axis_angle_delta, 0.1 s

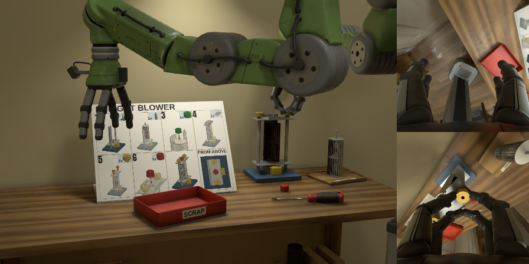R 536 -454 1078, -3 14 -99, -97 -24 -1, 19, tips 19 -17 146, 18 18 146, -18 5 141, -18 -5 141. L 517 279 1113, 0 0 -100, 45 -89 0, 126, tips 18 74 147, 18 -74 147, -18 -74 147, -18 74 147. Base. Camera -372 916 1298, 68 -71 -18, -72 -69 0

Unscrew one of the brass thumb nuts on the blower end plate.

right position: -0.8 -0.4 0.1; rotation: -0.01 0.01 1.00 29.5; gripper: 0.5; thumb: 0.0 2.5 -1.2; index: 0.1 -3.6 -2.0; middle: 0.0 -2.1 -1.2; ring: 0.0 2.1 -1.2
left position: 0.0 0.0 0.0
base: 0.0 0.0 0.0
